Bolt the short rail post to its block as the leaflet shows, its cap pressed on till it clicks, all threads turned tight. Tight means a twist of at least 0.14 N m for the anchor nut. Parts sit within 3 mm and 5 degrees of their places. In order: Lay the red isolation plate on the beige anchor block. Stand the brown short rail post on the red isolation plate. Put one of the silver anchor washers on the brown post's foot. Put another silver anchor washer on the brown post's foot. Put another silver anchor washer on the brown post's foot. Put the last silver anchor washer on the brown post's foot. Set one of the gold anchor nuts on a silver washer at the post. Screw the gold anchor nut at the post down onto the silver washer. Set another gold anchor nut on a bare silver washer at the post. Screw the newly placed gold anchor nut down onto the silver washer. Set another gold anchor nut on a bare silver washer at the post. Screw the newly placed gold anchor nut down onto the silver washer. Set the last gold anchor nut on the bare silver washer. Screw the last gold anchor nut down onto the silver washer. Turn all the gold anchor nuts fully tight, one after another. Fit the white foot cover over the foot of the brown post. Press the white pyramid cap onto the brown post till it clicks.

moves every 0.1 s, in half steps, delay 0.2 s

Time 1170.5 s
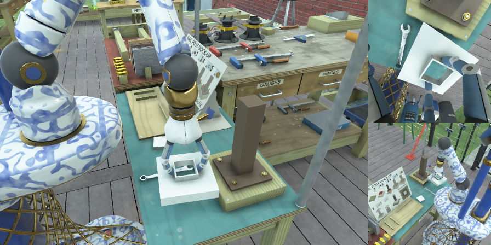C535 R494612369502600497518497402110t500389626i535518648m466517648e458488407

R527394513498494499500
R529392514498494499500
R531394514500496500500
R535396514500496500500
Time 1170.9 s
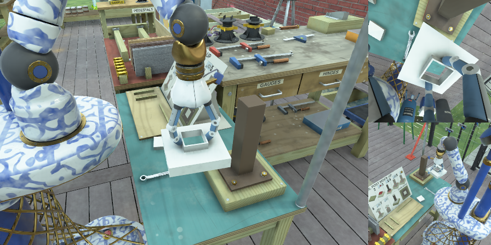C535 R499589372503600497521496402110t500389626i535518648m466517648e443480409

R541400516500494500500e483494501
R556412523500494500500
R573426528499494502500
R590452532499494502500
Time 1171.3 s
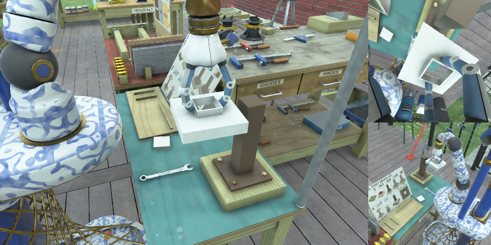C535 R507568375503600497524497403110t500389626i535518648m466517648e435477408

R599476537499494502500
R596500536499494502500
R583518530500494500500
R551538517
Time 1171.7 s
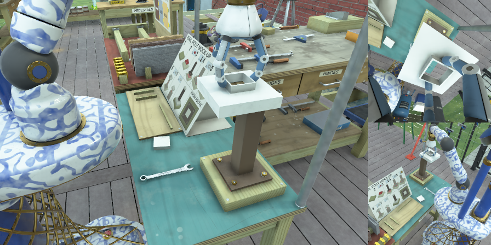C535 R525559382501600496529496404110t500389626i535518648m466517648e447483412

R519550506501498498500
R501544503
R500528500
R500514500
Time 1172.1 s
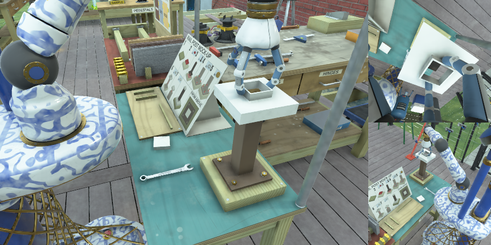C535 R534567385501600496531496405110t500389626i535518648m466517648e457491414

hold
hold
hold
hold
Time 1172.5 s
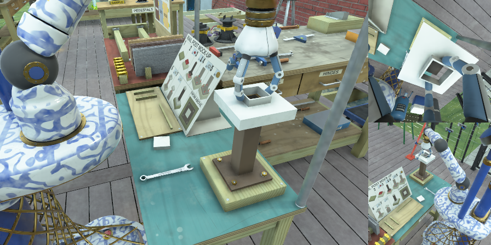C535 R534570385501600496531496405110t500389626i535518648m466517648e458492414

R499500502
R500502506
R499504510
R501504511
R500506506
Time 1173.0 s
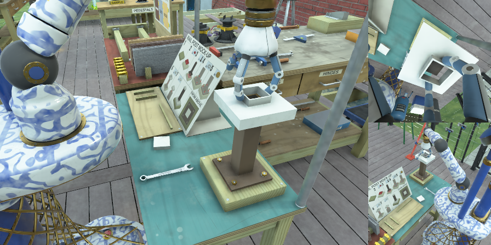C535 R534570386501600496531496405110t500389626i535518648m466517648e458492414

R499508502e504506508
R500510500
R500510500
R498510499
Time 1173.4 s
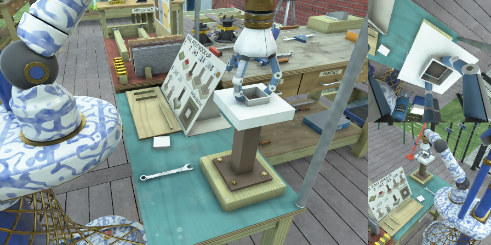C535 R534572387501600496531496405110t500389626i535518648m466517648e458493416

R498510499
R500506500
hold
hold
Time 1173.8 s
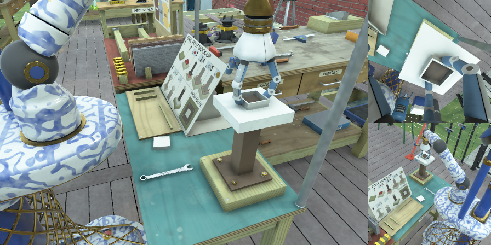C535 R534574387501600496531496405110t500389626i535517648m466517648e458493416

R500510500498500499500
R500524500494500498500
R499536502487500496500
R497542503477500492500
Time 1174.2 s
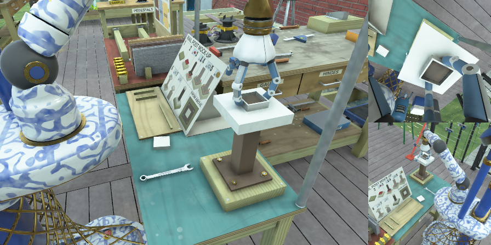C535 R534575387501600496531496405110t500389626i535517648m466517648e459494417

R496548505470500490500
R496550505466500489500
R497550503464500488500
R497550503466500489500
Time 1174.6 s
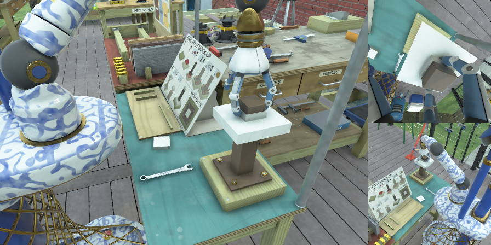C535 R534584387506598482530481407110t500389626i535517648m466517648e457497424

R497552501466500489500
R499556502468500489500
R499558502477500492500e493570553
R497560501487500496500
